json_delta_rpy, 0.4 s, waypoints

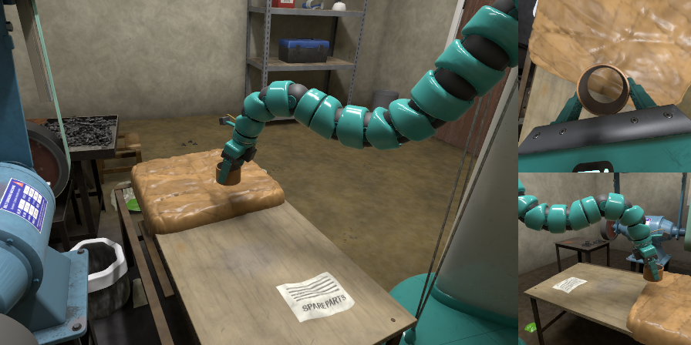R 64 -777 134, -2 -34 -94, -100 6 0, 74. Camera 852 -350 598, -82 -35 -46, -41 91 5

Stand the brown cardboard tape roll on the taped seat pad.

{"arm": {"position": {"x": -65.3, "y": -23.3, "z": -24.2}, "rotation": {"roll": -0.1, "pitch": 0.1, "yaw": -6.7}, "grip": 0.65}}
